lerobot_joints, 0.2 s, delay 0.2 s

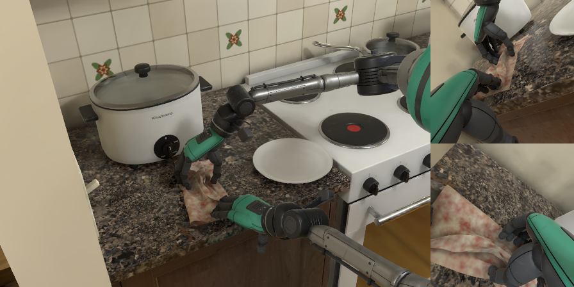R joints -44 58 46 104 65 -51 4, 364 -570 15, 1 -1 -100, 98 -22 1, 50, tips 15 19 124, 20 82 126, 4 87 125, -12 86 122, -27 87 109. L joints 63 -22 -96 58 -138 22 -155, 346 -399 -6, 10 -38 -92, -26 88 -39, 96, tips 15 12 123, 21 -106 124, 4 -106 126, -13 -107 122, -28 -104 102. Torso joints 321. Camera 669 220 669, -34 -77 -54, -90 44 -6
{"right_j1.pos": -44.4, "right_j2.pos": 57.8, "right_j3.pos": 45.6, "right_j4.pos": 104.0, "right_j5.pos": 65.2, "right_j6.pos": -51.3, "right_j7.pos": 4.1, "right_grip.pos": 52, "right_thumb_x.pos": 15.3, "right_thumb_y.pos": 18.9, "right_thumb_z.pos": 123.9, "right_index_x.pos": 20.4, "right_index_y.pos": 81.5, "right_index_z.pos": 125.6, "right_middle_x.pos": 4.3, "right_middle_y.pos": 86.7, "right_middle_z.pos": 125.0, "right_ring_x.pos": -12.5, "right_ring_y.pos": 86.5, "right_ring_z.pos": 122.0, "right_little_x.pos": -27.3, "right_little_y.pos": 87.4, "right_little_z.pos": 109.3, "left_j1.pos": 63.4, "left_j2.pos": -21.7, "left_j3.pos": -96.3, "left_j4.pos": 57.8, "left_j5.pos": -138.2, "left_j6.pos": 21.9, "left_j7.pos": -154.5, "left_grip.pos": 100, "left_thumb_x.pos": 15.0, "left_thumb_y.pos": 12.2, "left_thumb_z.pos": 123.0, "left_index_x.pos": 21.2, "left_index_y.pos": -105.5, "left_index_z.pos": 124.3, "left_middle_x.pos": 4.4, "left_middle_y.pos": -106.2, "left_middle_z.pos": 125.6, "left_ring_x.pos": -12.5, "left_ring_y.pos": -106.9, "left_ring_z.pos": 121.6, "left_little_x.pos": -28.1, "left_little_y.pos": -104.4, "left_little_z.pos": 102.2, "t1.pos": 321.4}

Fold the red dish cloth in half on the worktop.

{"right_j1.pos": -44.3, "right_j2.pos": 57.7, "right_j3.pos": 45.2, "right_j4.pos": 103.6, "right_j5.pos": 65.2, "right_j6.pos": -50.8, "right_j7.pos": 3.9, "right_grip.pos": 45, "right_thumb_x.pos": 15.6, "right_thumb_y.pos": 19.6, "right_thumb_z.pos": 123.7, "right_index_x.pos": 20.5, "right_index_y.pos": 77.1, "right_index_z.pos": 125.6, "right_middle_x.pos": 4.3, "right_middle_y.pos": 78.3, "right_middle_z.pos": 125.1, "right_ring_x.pos": -12.5, "right_ring_y.pos": 73.8, "right_ring_z.pos": 121.6, "right_little_x.pos": -27.3, "right_little_y.pos": 76.6, "right_little_z.pos": 109.2, "left_j1.pos": 63.1, "left_j2.pos": -22.4, "left_j3.pos": -96.9, "left_j4.pos": 56.2, "left_j5.pos": -137.6, "left_j6.pos": 21.0, "left_j7.pos": -155.0, "left_grip.pos": 100, "left_thumb_x.pos": 15.0, "left_thumb_y.pos": 12.0, "left_thumb_z.pos": 123.1, "left_index_x.pos": 21.2, "left_index_y.pos": -105.6, "left_index_z.pos": 124.4, "left_middle_x.pos": 4.6, "left_middle_y.pos": -105.5, "left_middle_z.pos": 124.9, "left_ring_x.pos": -12.6, "left_ring_y.pos": -106.9, "left_ring_z.pos": 121.5, "left_little_x.pos": -28.2, "left_little_y.pos": -104.4, "left_little_z.pos": 102.2, "t1.pos": 321.2}
